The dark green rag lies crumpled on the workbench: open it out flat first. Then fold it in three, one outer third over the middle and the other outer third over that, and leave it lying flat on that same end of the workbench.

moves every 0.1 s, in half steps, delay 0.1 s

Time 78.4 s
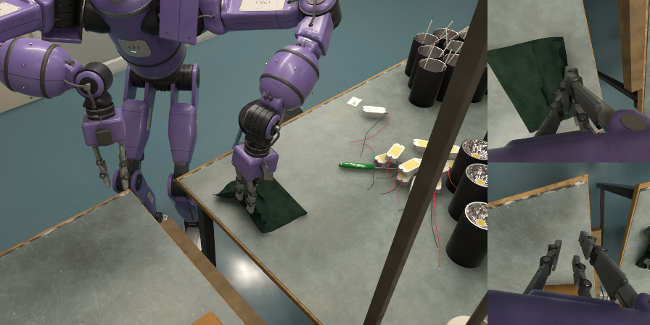C543 R422701456507597475597500525030e336626485 L506726464483598489418480447002e547617536

L560486534487496522500
L562496537487496519500e496466545
L561502535487498516500e509494548
L543508526492500512500e511506535
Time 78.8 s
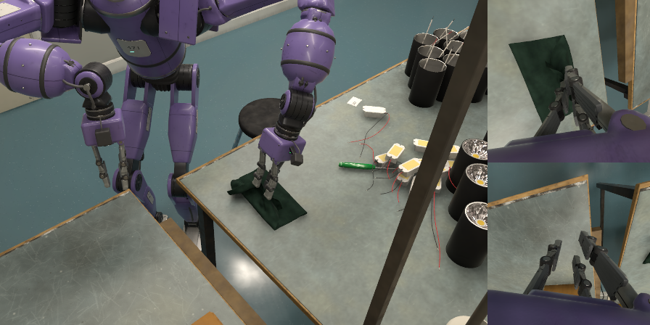C543 R422701455507597475597500525030e336626485 L519724472469592478424462448002e545606546

L528512518497500505500e511512522
L521516516500500503500e512518521
L523514515500500503500e515524527
L523516515498500504500e517532530
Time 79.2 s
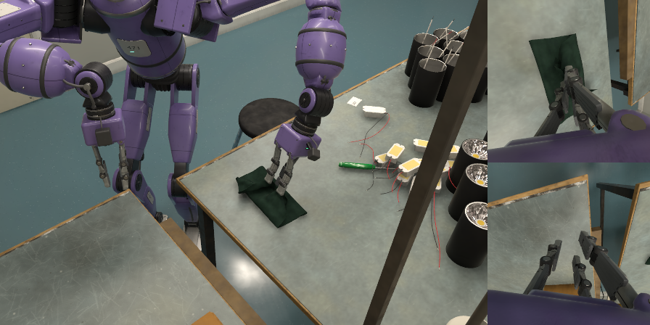C543 R422701455507597475597500525030e336626485 L526726476464590475426456449002e548610551

L524522516e518538534
L521528516e515538527
L511518509e507522512
L504506505
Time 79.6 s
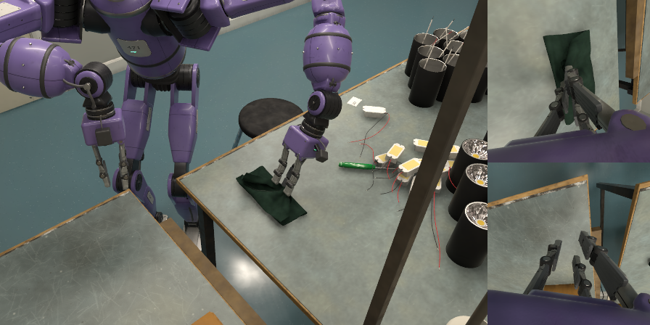C543 R422701455507597475597500525030e336626485 L531731479463589474427455449002e550618556

hold
hold
hold
hold
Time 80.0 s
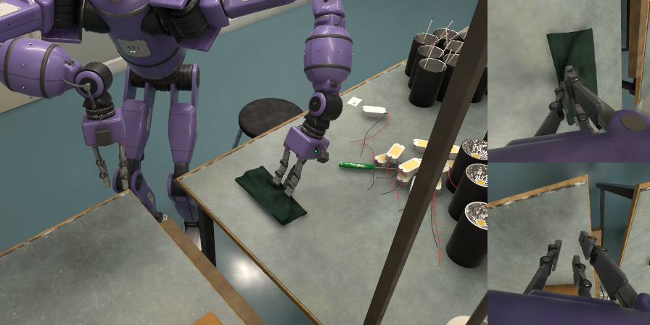C543 R422701455507597475597500525030e336626485 L531731480463589474427455449002e550617556

hold
L494484500492500494500e499494527
L487468497484498487500e496486548
L483460496483496486500e492476543
